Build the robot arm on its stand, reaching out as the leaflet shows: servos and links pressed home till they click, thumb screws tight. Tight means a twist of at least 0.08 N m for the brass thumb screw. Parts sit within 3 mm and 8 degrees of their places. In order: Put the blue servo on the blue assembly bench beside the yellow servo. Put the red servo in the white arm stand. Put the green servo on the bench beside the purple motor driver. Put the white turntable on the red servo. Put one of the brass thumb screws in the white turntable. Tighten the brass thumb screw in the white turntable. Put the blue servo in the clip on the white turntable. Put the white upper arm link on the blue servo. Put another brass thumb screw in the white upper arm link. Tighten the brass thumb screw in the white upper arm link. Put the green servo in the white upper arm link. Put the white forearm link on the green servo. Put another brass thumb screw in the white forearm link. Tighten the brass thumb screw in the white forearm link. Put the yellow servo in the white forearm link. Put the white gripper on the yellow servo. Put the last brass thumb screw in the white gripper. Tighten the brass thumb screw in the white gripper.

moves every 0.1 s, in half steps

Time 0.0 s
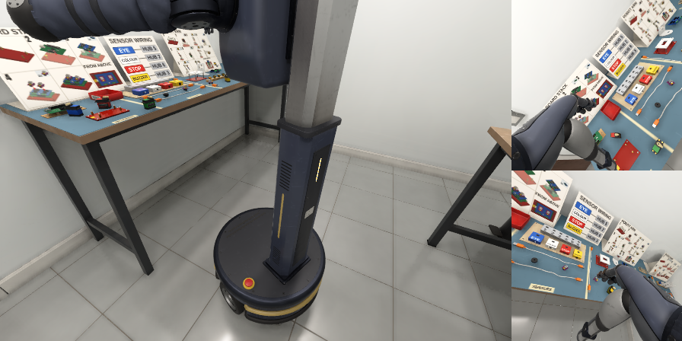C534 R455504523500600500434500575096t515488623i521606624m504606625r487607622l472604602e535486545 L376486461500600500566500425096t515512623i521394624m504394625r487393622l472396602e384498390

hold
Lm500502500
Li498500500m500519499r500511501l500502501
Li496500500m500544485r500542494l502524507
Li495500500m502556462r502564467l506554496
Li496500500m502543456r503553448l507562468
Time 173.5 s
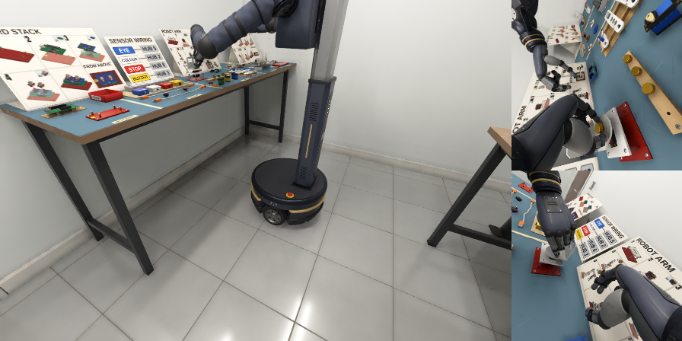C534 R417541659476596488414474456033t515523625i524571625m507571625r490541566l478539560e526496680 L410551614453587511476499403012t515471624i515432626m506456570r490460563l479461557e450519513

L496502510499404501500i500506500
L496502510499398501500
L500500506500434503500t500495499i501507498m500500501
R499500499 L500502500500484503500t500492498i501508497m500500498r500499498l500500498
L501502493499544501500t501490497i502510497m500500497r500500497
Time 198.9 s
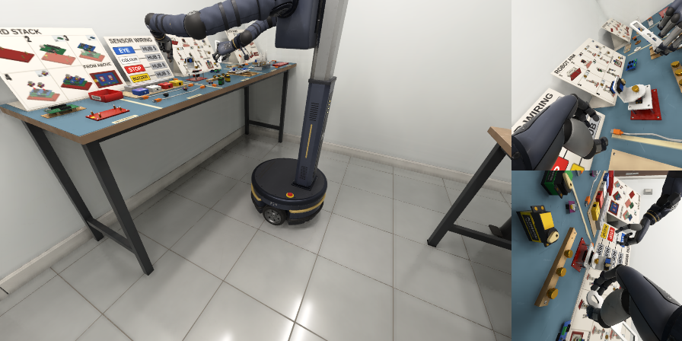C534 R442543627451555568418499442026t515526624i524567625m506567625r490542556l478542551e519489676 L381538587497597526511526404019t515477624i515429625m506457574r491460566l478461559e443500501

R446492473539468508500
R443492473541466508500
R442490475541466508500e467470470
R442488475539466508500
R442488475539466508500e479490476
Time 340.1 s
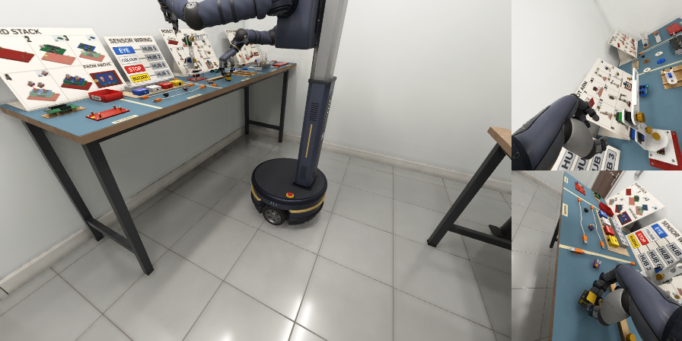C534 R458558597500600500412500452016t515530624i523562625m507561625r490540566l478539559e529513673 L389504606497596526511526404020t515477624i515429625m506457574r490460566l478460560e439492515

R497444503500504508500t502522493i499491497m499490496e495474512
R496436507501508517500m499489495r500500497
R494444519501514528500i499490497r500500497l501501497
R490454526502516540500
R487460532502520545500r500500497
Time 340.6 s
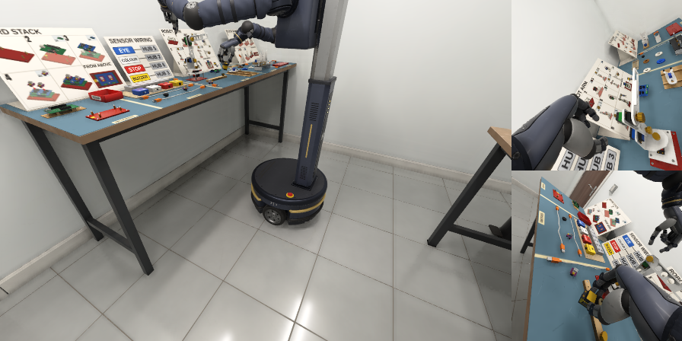C534 R455543602474597503410477463015t516532624i524562625m506561626r490540561l479540555e532511677 L389504606497596526511527404020t515477624i515429625m506457574r490460566l478460560e439492515

R485464532502522548500t501520493r500500497l500500498
R485464532501520550500
R486464530502520548500r500501497l500500498
R487466529502522548500
R486468530503522551500e537548480
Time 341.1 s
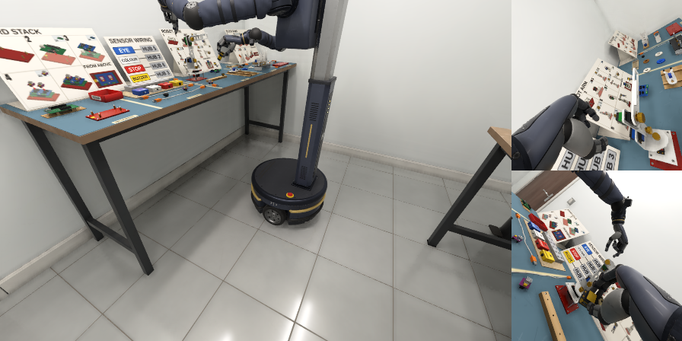C534 R450533610439578512422442478015t515532624i524562625m506561626r490541558l479540552e544523676 L389504606497596526511526404020t515477624i515429625m506457574r490460566l478460560e439492515

R483468531504522549500r499501499l500501499e533544479
R482468529504522549500e525544472
R482468529503522551500e520544469
R480468531502522548500r500501499l500501499e511540467
R480470528502522548500e502532464
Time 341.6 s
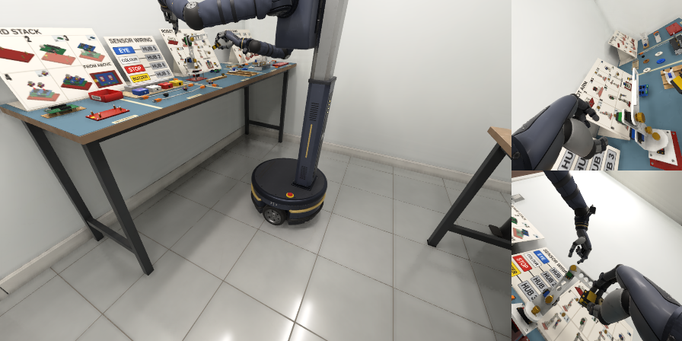C534 R444521621413538531457410491015t515532624i524562625m506561626r490542556l478541551e550534669 L389504606497596526511526404020t515477624i515429625m506457574r490460566l478460560e439492515

R480472528502522548500e491524465
R480472528502520545500
R479472527503516541500
R474476525503514532500
R470482527503510524500
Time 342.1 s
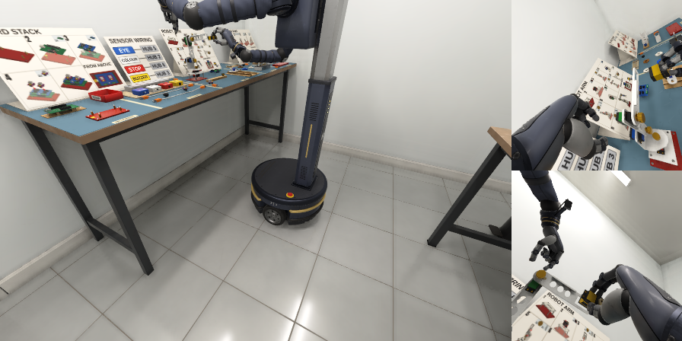C534 R437513629411504546492401493015t515532624i524562625m506561626r490542556l478542551e545538661 L389504606496596526511526404020t515477624i515429625m506457574r490460566l478460560e439492515

R473490521502506513500
R479498514
R488500508
R494500503
hold
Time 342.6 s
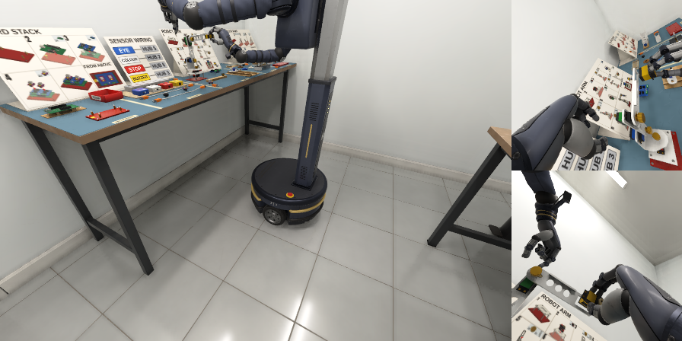C534 R433512632412501547495400492015t515532624i524562625m506561626r490542556l478542551e541537660 L389504606497596526511526404020t515477624i515429625m506457574r490460566l478460560e439492515

R500500500
hold
R500500500
hold
R500500500
hold
R493502502503500503500
R489504503506502505500
R490502505504502504500
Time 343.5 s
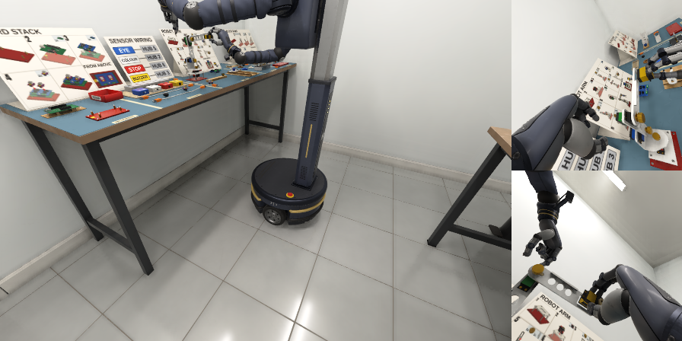C534 R431513632412498548497401490015t515532624i524562625m506561626r490542556l478542551e540537660 L389504606496596526511526404020t515477624i515429625m506457574r490460566l478460560e439492515

R493500505
R493500505
R493500505
R494500503
hold
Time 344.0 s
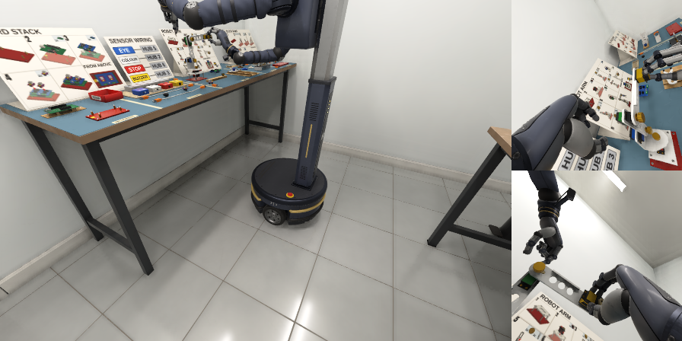C534 R429513633412497548497401490015t515532624i524561625m506561625r490542556l478542551e539536659 L389504606496596526511526404020t515477624i515429625m506457574r490460566l478460560e439492515

hold
R500498500
hold
hold
R497500503t501515496i499492498m500492497r500501500
R493500505500498500500t500505499i500497499m500497499r500501500
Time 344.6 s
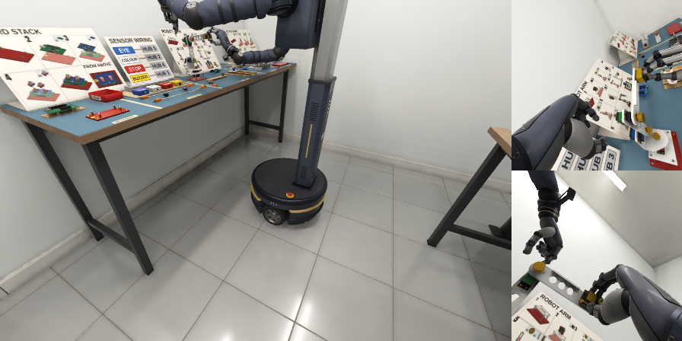C534 R429513633412497548497401490015t515531624i524561625m506561625r490542556l478542551e539536659 L389504606497596526511526404020t515477624i515429625m506457574r490460566l478460560e439492515

R490500505t500501500i500499500m500499500r500499500
R489502506500498500500r500499500
R489500506
R489500506i500499500
R492500506
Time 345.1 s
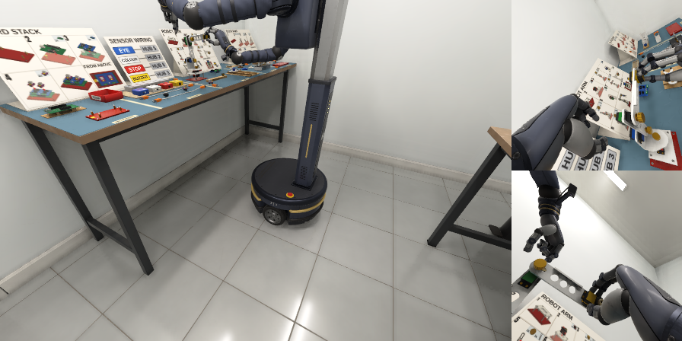C534 R426513635412497547497401489017t515530625i524562626m507562626r490542556l478542551e537535660 L389504606496596526511526404020t515477624i515429625m506457574r490460566l478460560e439492515

R493500505t500499499i500503499m500503499
R496500502t500493499i500509499m500510499r500500503l501498502
Rt500492499i499510499m499511499r500499503l500498505
Rt500494500i499506500m500507500r500499507l500499504
R503498497t500498500i500501500m500501500l500499506
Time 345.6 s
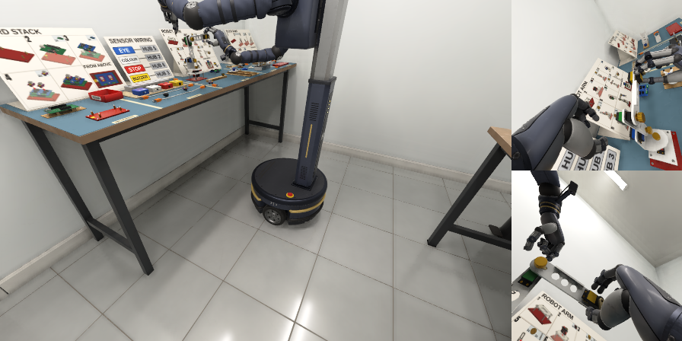C534 R425513636412497547497401489034t515523624i524571625m506572625r490541560l478540554e537535659 L389504606497596526511526404020t515477624i515429625m506457574r490460566l478460560e439492515

R514500491500504500500t500501500m500498500
R522500482497510500500t500505500i500498500m500496500r500500504l501499504
R517500478496516499500i500497500m500495500e493514475
R508500483496518499500i500497500m500495500
R500500492497512500500t500503500i500496500m500495500
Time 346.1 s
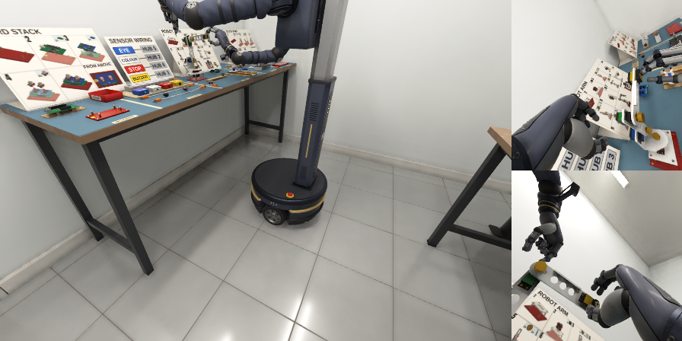C534 R429513632417499556496400492025t515527624i524568625m506567625r490541566l479539559e536538655 L389504606496596526511526404020t515477624i515429625m506457574r490460566l478460560e439492515

Rt500503500i500497500m500495500
Rt500503500i500496500m500495500 L501500501
R500500503t500503500i500496500m500495500
R494500503t500503500m500495500
R490500505t500503500i500496500m500495500
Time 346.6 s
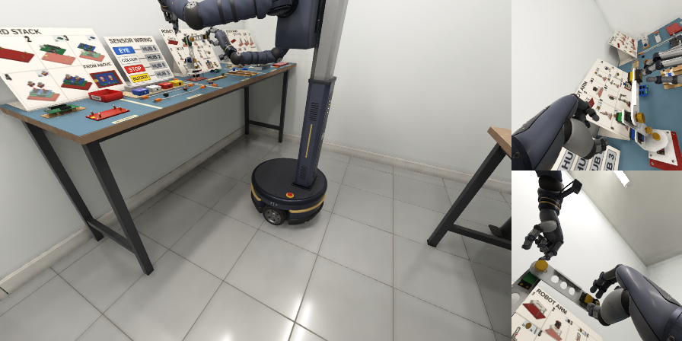C534 R428513632418499558496400493015t515531624i524563625m506559625r490541566l479539559e535538653 L389504606496596526511526404020t515477624i515429625m506457574r490460566l478460560e439492515

R490500505t500503500i500496500
R493500505t500503500
R493500505t500504500i500496500
R490500508i500496500
R486502509i500498500
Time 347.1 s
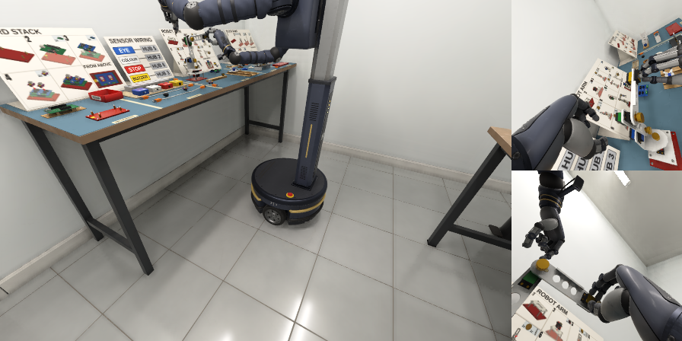C534 R426513633418499557496400493005t516536624i524557625m506555624r490541566l479539559e534537653 L389504606496596526511527404020t515477624i515429625m506457574r490460566l478460560e439492515

R486504509t500506498i499498499m500497499r500500499l500501499
R488504508t501514495i499495498m500494498r500500497l500500498
R488506508t502519492i498492497m499492497l501500497
Rt501513495i499495498m500495499r500500497l501500497
Rt501510497r500500497
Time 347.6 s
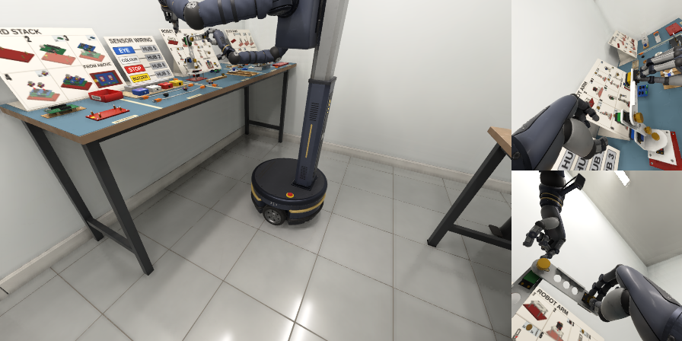C534 R425513633418499557496400493000t515539623i523557625m506549622r490541563l479539557e533537653 L390504606496596526511527404020t515477624i515429625m506457574r490460566l478460560e439492515

Rt502508497i499495498m500500501l500500498
Rt501502500i500498500m500503502r500500497l500501498
R496502507499502499500i500498499r499501499l500501499
R521504498497502494500
R549510493492500488500
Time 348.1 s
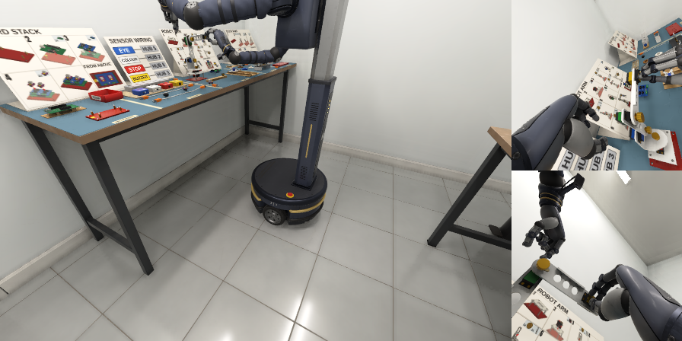C534 R427513633418501558494400494000t515540623i523556625m506551624r490541560l479540554e535538653 L389504606497596526511527404020t515477624i515429625m506457574r490460566l478460560e439492515

R563522511480500471500t500504499i500497500
R560534535469498456500t500504498i500497500m500499499r500500499e570514530
R548542551465498449500t500505498r500501498l500501499e560502538
R537546558465498447500t499491502i500506501m500508501r500500503l500499503e547492540
R531548558463498445500t499482502i501513501m500516501r500499503l500499503e536482543 L496502499
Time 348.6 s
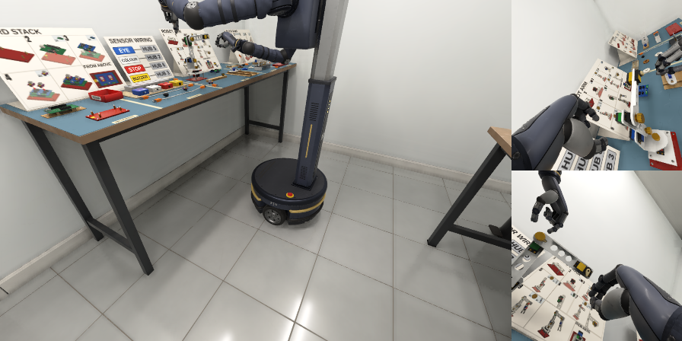C534 R442525642428548550456412520000t516542622i523554625m506553624r490542560l478540554e551540662 L389504606496596526511527404020t515477624i515429625m506457574r490460566l478460560e439492515

R531548558463498445500t499474502i500519501m500524502r500499503e526474545
R531548558463496445500t500479501i500520501m500520501r500500502l500500502e519466547
R533548556463498445500i500514500r500500502e515462546
R533548559462498444500r500500502l500500502e511458545
R531550561460498445500r500500502e508458542
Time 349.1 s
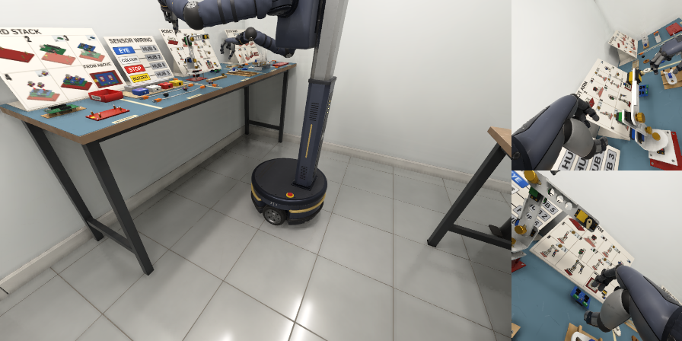C534 R452540658464590523420457542047t515516625i524578626m506578626r490541565l478539558e557531674 L389504606496596526511527404020t515477624i515429625m506457574r490460566l478460560e439492515

R531552558463498448500l501500501 L500502500
R527552551468498455500
R519548533477498469500
R509544517488500484500
R505528507495500493500
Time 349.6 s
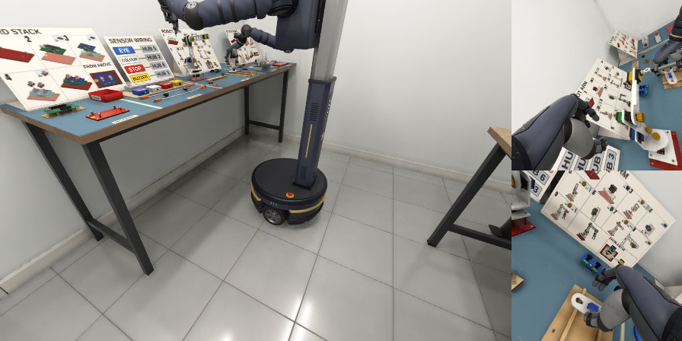C534 R459554669498600499411499546049t515515625i524579625m506579626r490541566l479539559e558525679 L389504606496596526511526404020t515477624i515429625m506457574r490460566l478460560e439492515

R501510501
R500502500
hold
hold
hold
R500512500501500499500
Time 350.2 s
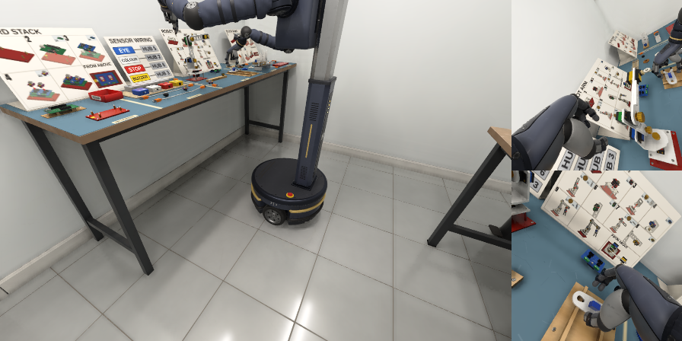C534 R459556669499600499411500546049t515515625i524579625m506579626r490541566l479539559e558526679 L389504606497596526511526404020t515477624i515429625m506457574r490460566l478460560e439492515

R499524501t500501500m500499500
R497530500t500506499i500497500m500497499
R499530499t500502500i500498500m500498500
R500526500t500505500i500498500m500498500
R500518500t500498500m500500501
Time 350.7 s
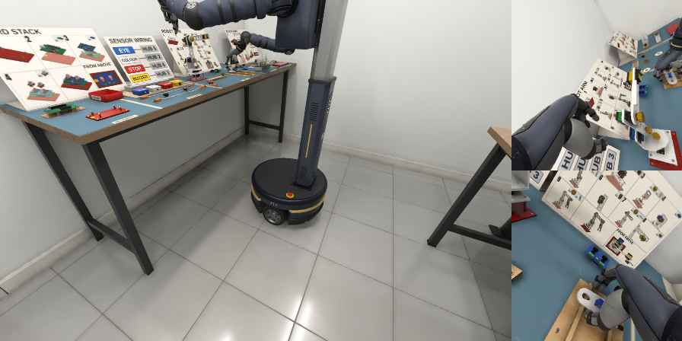C534 R459563669500600499411500546043t515518624i524577625m506577625r490541566l479539559e558528678 L389504606497596526511526404020t515477624i515429625m506457574r490460566l478460560e439492515

R500510500m500501500
R501510499m500501500
Rt500499500
hold
hold
R503512497 L499500499
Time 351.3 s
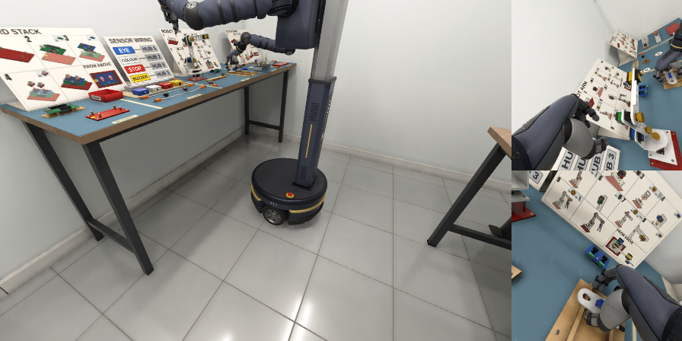C534 R458563669498600499411499546045t515517624i524576625m506577626r490541566l479539559e559528677 L389504606496596526511527404020t515477624i515429625m506457574r490460566l478460560e439492515

R503514497
R503514497498500496500
Ri500501501
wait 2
R503516497t500505500i501495500m500495500
R504518498
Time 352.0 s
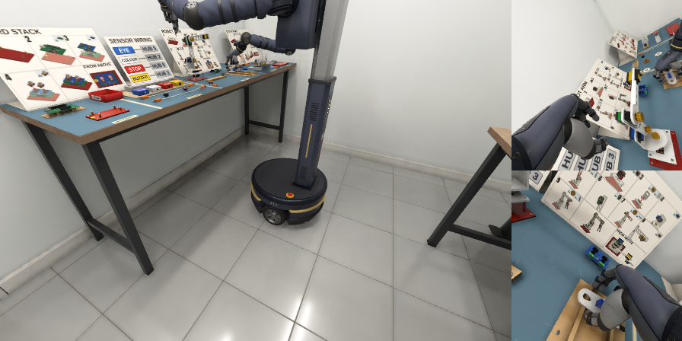C534 R458563669498600499411498546044t515518624i523576626m506576626r490541566l479539559e559528677 L389504606496596526511527404020t515477624i515429625m506457574r490460566l478460560e439492515

Rt500505500m500495500
R506518497t500504500i500495500m500494500 L499502504
Rt500504500i500495500m500495500
Rt500504500m500494500 L499500501
Rt500501500i500499500m500499500
Rt500506498i500496499m500497498r500500499l500500499
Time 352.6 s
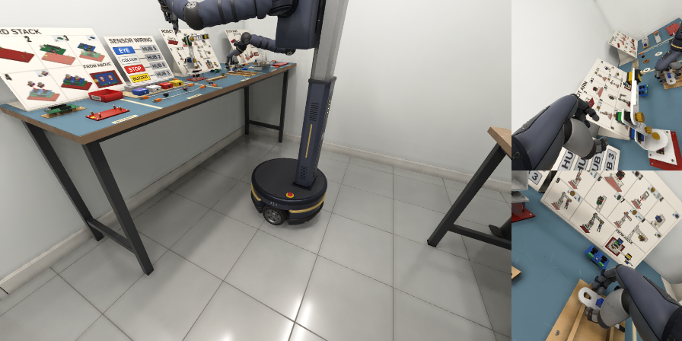C534 R458563669497600500411498546034t515523625i524575626m506569626r490541566l479539559e559528677 L389504606496596526511527404020t515477624i515429625m506457574r490460566l478460560e439492515

Rt500505499i500497500m500497499
Rt500501500i500498500m500499500
Rt500498501i500500501m500500501r500500501l500500501
Rt500497500i500502500m500502500r500500501
Rt500496500i500504500m500503500
Rt500495500i500505500m500505500
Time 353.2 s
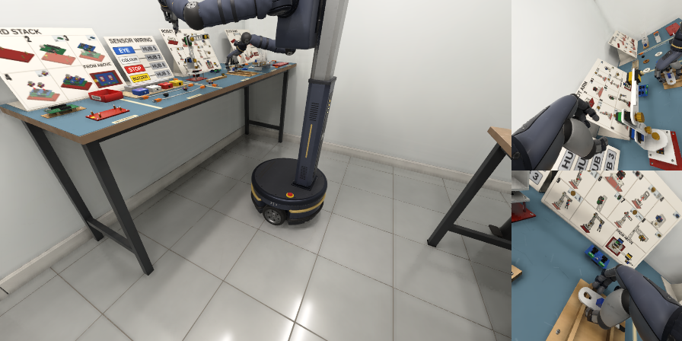C534 R459563669497600499411498546037t515521625i523577625m506571626r490541566l478539560e559529677 L389504606496596526511527404020t515477624i515429625m506457574r490460566l478460560e439492515

hold
Ri501505501m500502500
R503518500i501505501
R503522500i501506501
R501524499t500506500i501498501m500494499 L497502503499500499500
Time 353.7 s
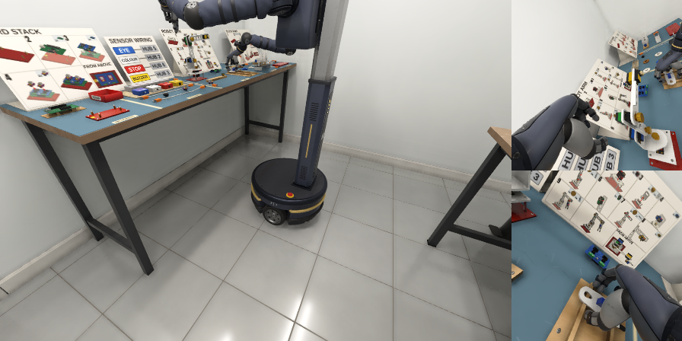C534 R459564669497600500411498546043t515518625i523578625m506575626r490541566l478539560e559529677 L390504606496596526511527404020t515477624i515429625m506457574r490460566l478460560e439492515

R501526499i501496500m500493499 L496504502
hold
R503526497t500505500i500496501m500495500
R506526497t500500499m500500499 L497502503
hold
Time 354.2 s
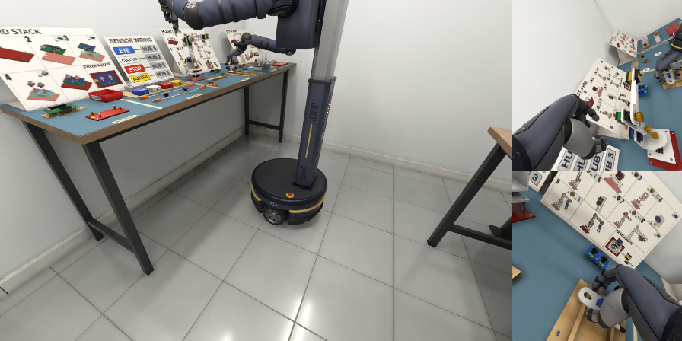C534 R458564669496600500411497546035t515522625i523576625m506569626r490541566l478539560e559529677 L389504606497597526511526404020t515477624i515429625m506457574r490460566l478460560e439492515

R506526497i500495500m500500499
Rm500501500
Rt500499501
Rt500499500
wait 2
Rt500501500i501500500
Rt501507499i500497499m500497499r500500499l501500499
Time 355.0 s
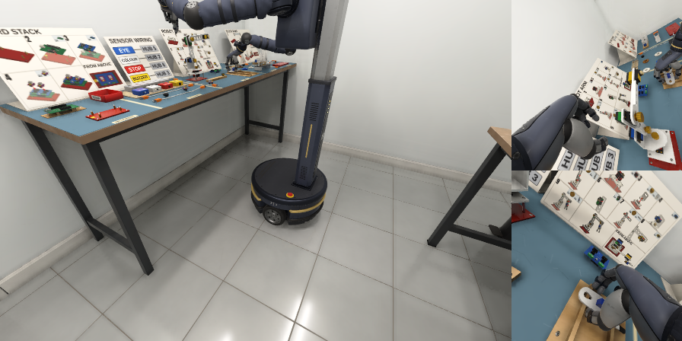C534 R458564669496600500411497546037t515521624i523575625m506570625r490541566l478539560e559529677 L389504606497597526511526404020t515477624i515429625m506457574r490460566l478460560e439492515

Rt501513498i500494500m500495499r500500497l501500497
Rt501515497i499492500m500493498
Rt500507499i500495500m500496499r500500499l500500499
Rt499498500i500500499m500499500r500500502l500500502
Rt499495501i500502500m500501500l500500502
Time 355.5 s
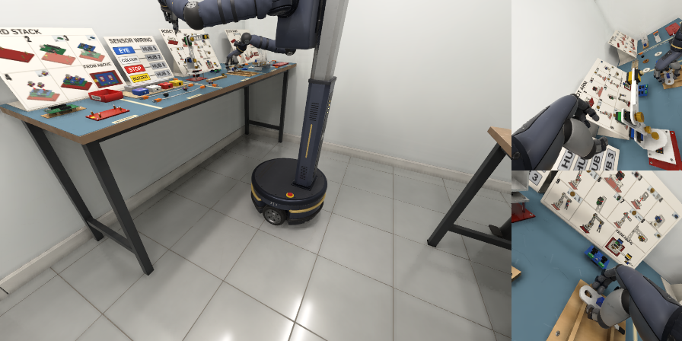C534 R458564669496600500411497546031t516527624i523575625m506570625r490541563l479539557e559529677 L389504606497597526511526404020t515477624i515429625m506457574r490460566l478460560e439492515

Rt499494500i500503500m500503500
Rt500494500i500505501m500504500
Rt500491500i501508501m500509500
Rt500490500i501511501m500510500 L497502503
Ri501513501
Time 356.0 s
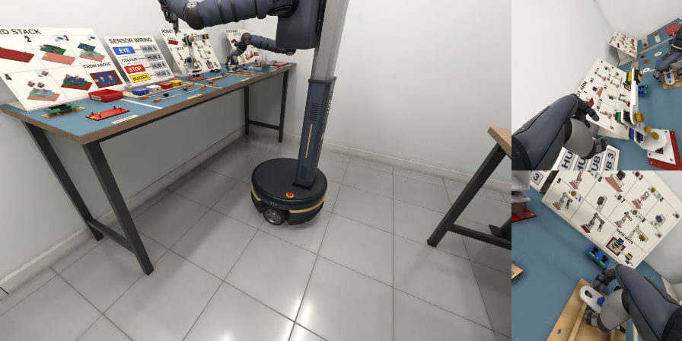C534 R459564669497600500411497546048t515515624i523578624m506579625r490541565l479539559e560529677 L390504606497597526511526404020t515477624i515429625m506457574r490460566l478460560e439492515

R501524499i501515501l500500501 L496502502
Ri501516501
Ri502517501 L494504503
Ri502518501
R499516501i502518500
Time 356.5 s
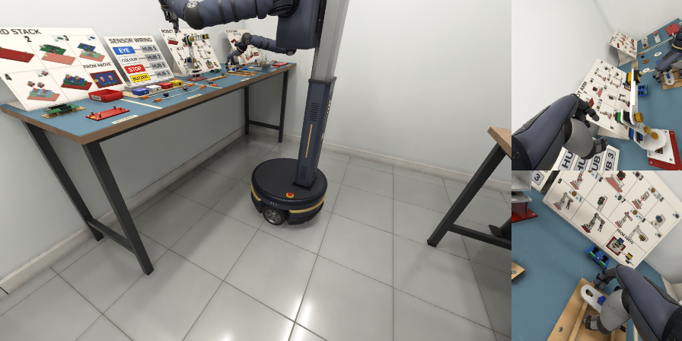C534 R459565668498600499411498546061t515511624i524592625m506583625r490541566l478539560e560529677 L390504606497597526511526404020t515477624i515429625m506457574r490460566l478460560e439492515

R494484500i501509499
R499452501t501506500i499494500m500498500l501500499 L501500501
R501436501t501512500i499487501m500495500r500500497l501500497
R500448503t501516499i499484501m500493499
R497482503t500495500i500496500m500502500r500500501l500500501
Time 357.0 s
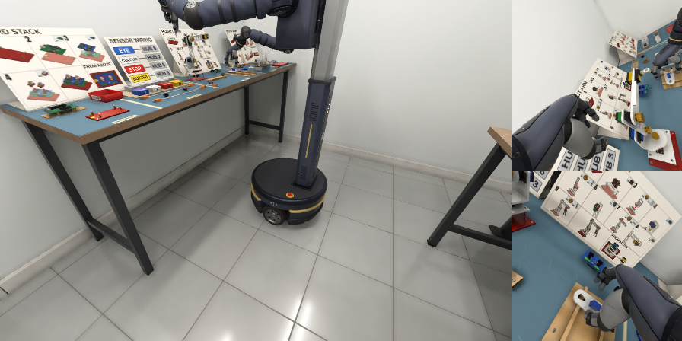C534 R459555669500600499411500546047t516521624i524587626m506578625r490541563l479539557e557526679 L389504606497597526511526404020t515477624i515429625m506457574r490460566l478460560e439492515

R497508500t499494501i500496500m500501501
R500512500t499492501i500496500
Ri500495500r500500501
Ri500496500m500499500
Rt500504500i500499500m500498500
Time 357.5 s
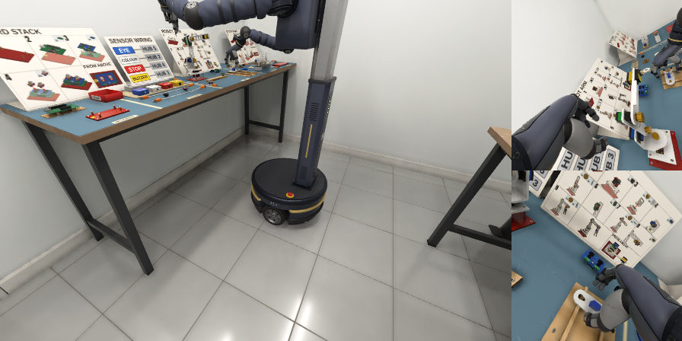C534 R459556669500600499411500546051t515515625i524582626m506579626r490541566l479539560e557526679 L389504606497597526511526404020t515477624i515429625m506457574r490460566l478460560e439492515

Rt500501500i500497500m500499500
hold
Rt500498500m500501500
hold
R500508500500504500500
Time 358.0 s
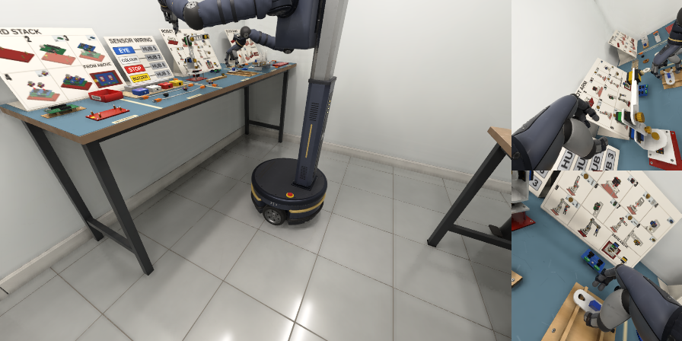C534 R459556669500600499411501546048t515515625i524579626m506579626r490541566l479539560e557526679 L389504606497597526511526404020t515477624i515429625m506457574r490460566l478460560e439492515

R499520501500510500500t500502500i500498500m500498500e498504496
R497526500500512500500t500504499
R496526502500510500500t500502500
R500526500500506500500
R501522499
